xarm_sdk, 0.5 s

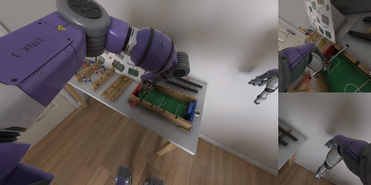R 539 -396 934, 0 0 -100, 96 -27 0, 96, tips 15 -12 123, 21 106 124, 4 106 125, -13 107 122. L 512 57 847, -16 9 -98, -44 -90 -1, 0, tips 16 -35 124, 16 -56 125, 6 -45 63, -10 -43 55. Base. Head 14 52. Camera 178 19 1237, 60 15 -78, 25 -97 0
right.set_servo_cartesian([539.1, -396.2, 934.2, -179.9, 0.1, 74.1])
right.set_gripper_position(850)
right.move_thumb(15.1, -12.0, 123.1)
right.move_index(21.1, 105.7, 124.2)
right.move_middle(4.0, 106.2, 125.3)
right.move_ring(-12.5, 106.8, 121.6)
left.set_servo_cartesian([512.2, 56.9, 847.1, -179.2, 10.6, -26.2])
left.set_gripper_position(4)
left.move_thumb(15.9, -35.1, 123.9)
left.move_index(16.5, -55.6, 125.3)
left.move_middle(6.2, -45.5, 62.5)
left.move_ring(-9.9, -43.2, 55.3)
base.move(0.0, 0.0, 0.0)
head.move(14.2, 51.6)

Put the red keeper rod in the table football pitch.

right.set_servo_cartesian([539.0, -396.1, 933.9, -179.9, 0.2, 74.2])
right.move_thumb(14.9, -11.9, 123.1)
right.move_index(21.1, 105.6, 124.3)
right.move_middle(3.9, 106.2, 125.3)
right.move_ring(-12.6, 106.7, 121.6)
left.set_servo_cartesian([510.9, 54.8, 844.9, -177.8, 10.2, -17.8])
left.set_gripper_position(0)
left.move_thumb(16.8, -49.1, 119.1)
left.move_index(18.6, -42.0, 120.0)
left.move_middle(6.2, -45.5, 62.4)
left.move_ring(-9.8, -42.8, 55.7)
base.move(0.0, 0.2, 0.0)
